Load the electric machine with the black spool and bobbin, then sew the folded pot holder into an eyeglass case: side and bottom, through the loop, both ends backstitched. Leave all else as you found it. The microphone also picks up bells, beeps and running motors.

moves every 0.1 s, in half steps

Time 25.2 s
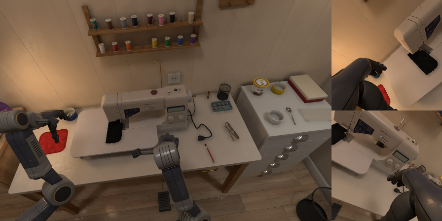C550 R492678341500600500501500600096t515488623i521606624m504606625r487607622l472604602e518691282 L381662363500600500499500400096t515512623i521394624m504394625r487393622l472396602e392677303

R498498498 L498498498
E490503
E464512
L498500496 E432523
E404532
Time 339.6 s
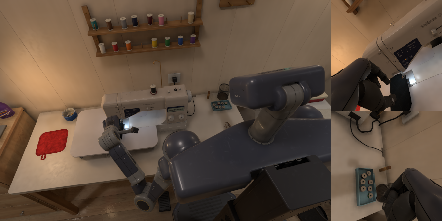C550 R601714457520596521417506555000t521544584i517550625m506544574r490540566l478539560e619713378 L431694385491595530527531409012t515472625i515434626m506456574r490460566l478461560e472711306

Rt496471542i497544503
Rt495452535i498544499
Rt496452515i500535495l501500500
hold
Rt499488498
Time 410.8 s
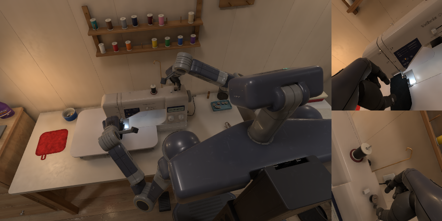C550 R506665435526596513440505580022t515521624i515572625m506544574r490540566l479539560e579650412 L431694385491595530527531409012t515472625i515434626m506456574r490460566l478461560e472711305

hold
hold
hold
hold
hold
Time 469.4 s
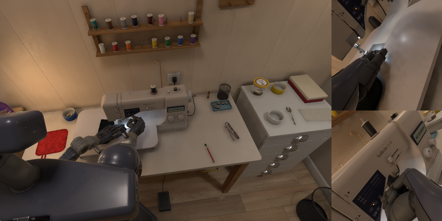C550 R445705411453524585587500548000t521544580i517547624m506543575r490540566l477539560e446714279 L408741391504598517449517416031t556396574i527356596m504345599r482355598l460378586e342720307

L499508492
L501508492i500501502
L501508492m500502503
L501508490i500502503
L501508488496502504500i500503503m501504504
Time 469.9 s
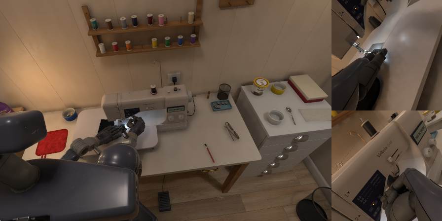C550 R445705411453524585587500548000t521544580i517547624m506543575r490540566l477539560e446714279 L408741390505598518449518416032t556396574i526354595m503343598r482354596l460378586e343720304

L501508488m502504505
L501508488i501504504
L501510488m502507507
L501510490i501504505m503506507r501502502
Lm503508509r501502503
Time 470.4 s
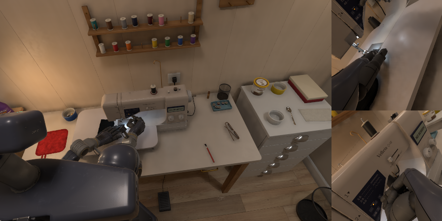C550 R445705411453524585588500548000t521544580i517547624m506543575r490540566l477539560e446714279 L409742389505598518449518416032t556396574i526355595m503343598r482354596l460378586e345721302

L501510492i502504505m503507508
Li502505505m503508509r501502503
Li502505506m503508509r501501501
L501512492m503509509
L501516492m503509510
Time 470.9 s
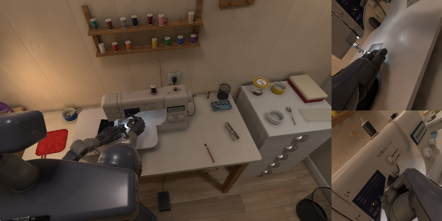C550 R445705411453524585587500548000t521544580i517547624m506543575r490540566l477539560e446714279 L409741389505598519450519416031t556396574i526356596m504345599r482355597l460378586e345721301

L501518494494502503500i502504505r501502502
L500520496i502505505m504509510
L500520498i501506506
L498520500i501506506m503510511
L498520502i501505505m503511511
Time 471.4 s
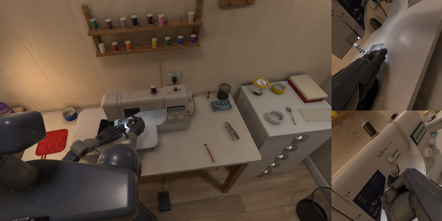C550 R445705410453524585587500548000t521544580i517547624m506543575r490540566l477539560e446714279 L409742390506598521450521416030t556396574i528357597m505346600r483356598l460378586e345721300

L498522504m503511511
L498524504i500504504
L498524504i499504504m501510511r499500500
L497524506m501510511r499499499
L497526506i498504504m500510510
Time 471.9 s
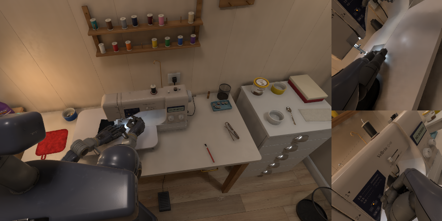C550 R445705410453524585588500548000t521544580i517547624m506543575r490540566l477539560e446714279 L409742392507597522449523417029t556396574i528358598m507346602r482356598l460378586e344721302

L496524504i498502503m499510510
hold
Lm498510510
Li498502502
hold
L496526500i498501501m497510510
L496526498
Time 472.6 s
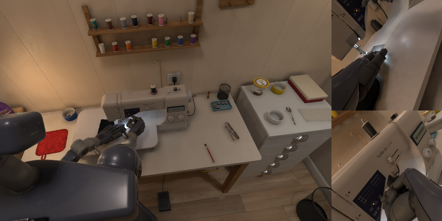C550 R445705410453524585588500548000t521544580i517547624m506543575r490540566l477539560e446714279 L409742392507597523449523417029t556396574i526358598m505346602r482355598l460378586e344721303

L494528495i499501501m497510510
L495526493i499501501
L495526491i500501501
L495526491
L495526491m498512513
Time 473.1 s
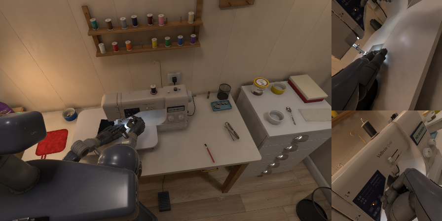C550 R445705410453524585588500548000t521544580i517547624m506543575r490540566l477539560e447714279 L409743391507597522449523417031t556396574i525356595m504344599r482354596l460378586e345721301

L495526489m499513514
L497526488i501503504m499514515
L497526488i502504505m499514514r501502502
L497526488m500514515l501500500
Li503504505m500515516r501503503
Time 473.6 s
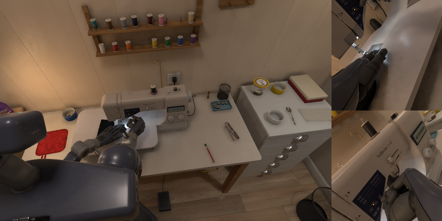C550 R445705411453524585588500548000t521544580i517547624m506543575r490540566l477539560e447714279 L409743390507597522449523417033t556396574i525354594m503343597r482353595l460377585e347721299

Li503505505m501517517r501503504
Li504506507
Li504507507m501518518
L495526487m501519519r501504505
L496528485i504507507m501520519
L496528483m501521519
L496528481m501521520r501505505
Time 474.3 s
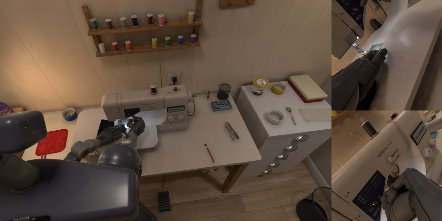C550 R445705411453524585588500548000t521544580i517547624m506543575r490540566l477539560e446714279 L409743390507597523450523417031t556396574i528356595m503344598r482354596l460377585e348721298

L498528482i502507507m502522520
L498528480m502523521
L496528479i501507508m503524521r502505505
L496528479m503524522
L496528479m504525522r502505506
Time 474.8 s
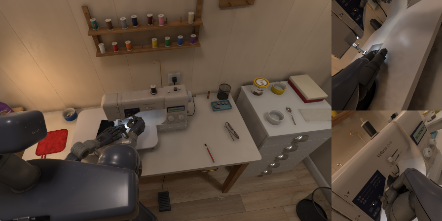C550 R445705411453524585588500548000t521544580i517547624m506543575r490540566l477539560e446714279 L409743389507597523450523417031t556396574i528356596m502344599r482355596l460377585e349721296

Lm504526522r502505506
Li500508508m505526523
Lm505527523
Lm505527523
Li500507508m505528523r501505505
L492528483i499507508
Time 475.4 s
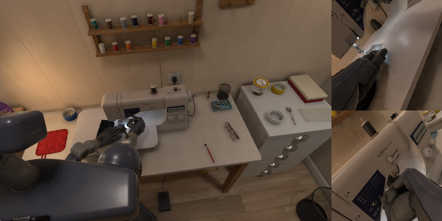C550 R445705411453524585588500548000t521544580i517547624m506543575r490540566l477539560e446714279 L409742389507597523450523417030t556396574i528357597m503345600r483355598l461377585e350721295

L490528485m506528523
L487528487i499507507m506529523
L485528486i499506506r500504505
L485528486i498506506
L485528488m503529523r499503504
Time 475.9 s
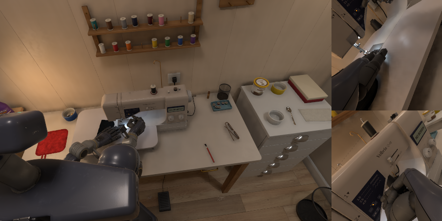C550 R445705411453524585588501548000t521544580i517547624m506543575r490540566l477539560e446714279 L408742389507597523449523417030t556396574i528357597m506346601r484356599l461377585e351722293

L483526490
L481528490i498506506r498504504
L481528490i497505506m500529522r498503502
L483528490
Lr498502502
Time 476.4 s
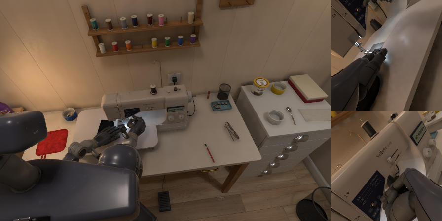C550 R445705411453524585588501548000t521544580i517547624m506543575r490540566l477539560e447714279 L407742389507597523448523418029t556396574i527357598m509347602r483357599l461377585e352722293

L485528490i497507507
Lm498529522
Lm497528522r499501501
L487524491i498505504r499500500
L487516489m496528522
L485508488i499504503m496528521r499500499
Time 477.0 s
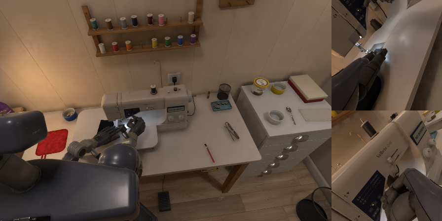C550 R445705411453524585587501548000t521544580i517547624m506543575r490540566l477539560e447714279 L406741389507597521448522417027t556396574i525359599m508348604r481357600l461377585e351722293

L487502489i500504504m495527520r500499498
L491498489m495525518r501498498
L493496489i501499499m494524517
L490496485i501496496m496522514
L483496476i501495495m497518511
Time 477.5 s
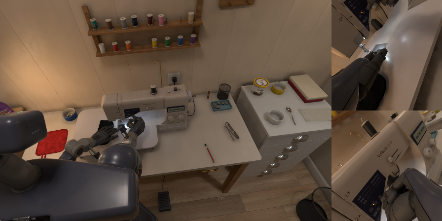C550 R445705411453524585587500548000t521544580i517547624m506543575r490540566l477539560e447714279 L405737387505598519448519417021t556396574i526360600m503359613r482355597l461377585e349721296

L477498471m499514509
L475498471i501498498m500506505
L477498471m501503503
L477496471m501500501
L483496476m502500500
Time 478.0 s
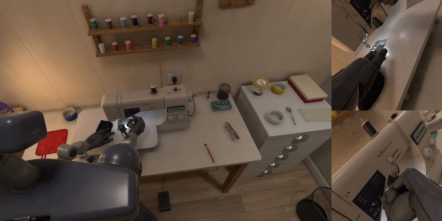C550 R445705411453524585587500548000t521544580i517547624m506543575r490540566l477539560e447714279 L399735379504598517449517416021t556396574i527357597m502363617r482355597l461377585e364720282

L491498487m502497498
Lm502493494
Lm501487489
Lm500488489
hold
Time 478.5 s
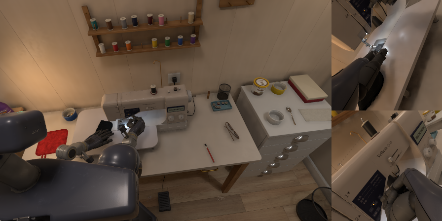C550 R445705411453524585587500548000t521544580i517547624m506543575r490540566l477539560e447714279 L398735379504599516448516416028t556396574i527357597m504349606r482355597l461377585e365719281

Re512502501 Lm500496495
Re522504502
R498500498
R490504497e506500499
R480506496
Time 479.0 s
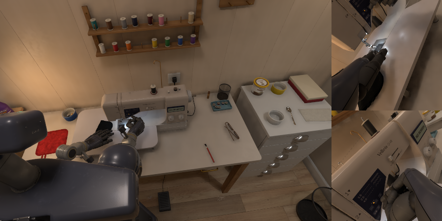C550 R443706411453524585587500548000t521544580i517547624m506543575r490540566l477539560e450715279 L398735379504599516448516416029t556396574i527357597m504347602r482355597l461377585e365719281

R475508493
R473512493
R473512493
R477510493
R486506496
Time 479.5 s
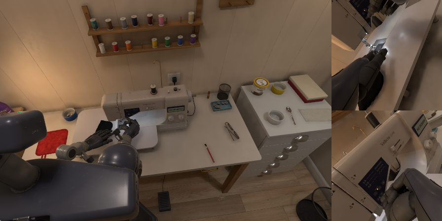C550 R437709409453524585588500548000t521544580i517547624m506543575r490540566l477539560e446713277 L398735379504599516449516416029t556396574i527357597m504347602r482355597l461377585e365719281

hold
hold
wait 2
R498498500
R498500502
R500500502
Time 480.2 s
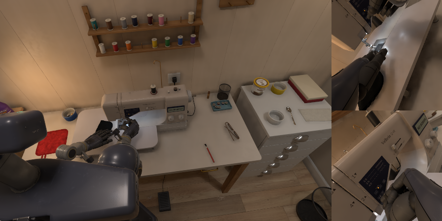C550 R436709410453524585587500548000t521544580i517547624m506543575r490540566l477539560e446713278 L398735379504599516449516416029t556396574i527357597m504347602r482355597l461377585e365719281

hold
R500498502
R500498502
R500500502
R500500502
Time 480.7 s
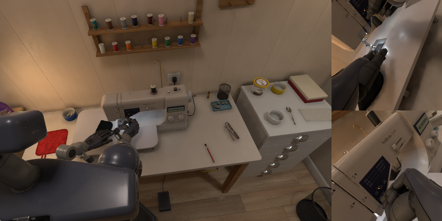C550 R436709411453524585588500548000t521544580i517547624m506543575r490540566l477539560e447714279 L398735379504599516449516416029t556396574i527357597m504347602r482355597l461377585e365719281

R500498502
R500498502
R500500502
R500500502i500502501
R500500504
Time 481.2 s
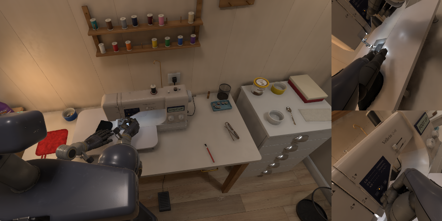C550 R436709412453524585588500548000t521544580i518546624m506543575r490540566l477539560e447714280 L398735379504599516448516416029t556396574i527357597m504347602r482355597l461377585e365719281

R500500498
Ri499504501
hold
Ri499502501
Ri499502501
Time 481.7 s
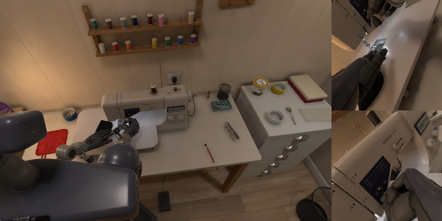C550 R436709411453524585587500548000t521544580i517547624m506543575r490540566l477539560e447714280 L398735379504599516449516416029t556396574i527357597m504347602r482355597l461377585e365719281

hold
hold
R500500500i499504501
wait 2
R503498492i499505502
R506498485500502498500
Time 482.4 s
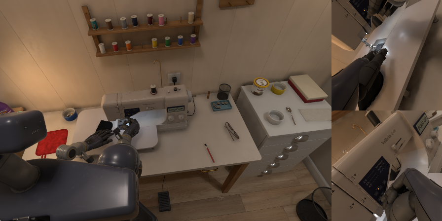C550 R437709410453524585588500548000t521544580i517549625m506543575r490540566l477539560e447714279 L398735379504599516449516416029t556396574i527357597m504347602r482355597l461377585e365719281

R511498487i499503501
R517498496i500498500
R512498499
Ri500498499
Ri500499500
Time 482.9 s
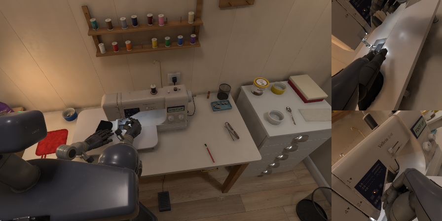C550 R439709410454525585588500548000t521544580i517548624m506543575r490540566l477539560e446713278 L398735379504599516448516416029t556396574i527357597m504347602r482355597l461377585e365719281

hold
L498498498
L492496501500502500500
L483494504500506500500
L477494506500508500500
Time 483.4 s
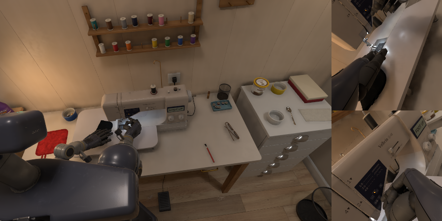C550 R439709410454525585588500548000t521544580i517548625m506543575r490540566l477539560e446713278 L396734379504599516446516417029t556396574i527357597m504347602r482355597l461377585e364720282

L475494503500510500500
L471492505500510500500
L467492506500510500500
L467496508500510500500
L467502508500510500500
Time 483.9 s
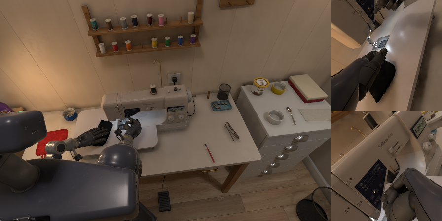C550 R439709410454525585588500548000t521544580i517548625m506543575r490540566l477539560e446713278 L389733381506599515439516422029t556396574i527357597m504347602r482355597l461377585e360721287

L467504506500510500500
L469506507500508500500
L473508505500506500500
L475510503500506500500
L479510504500506500500
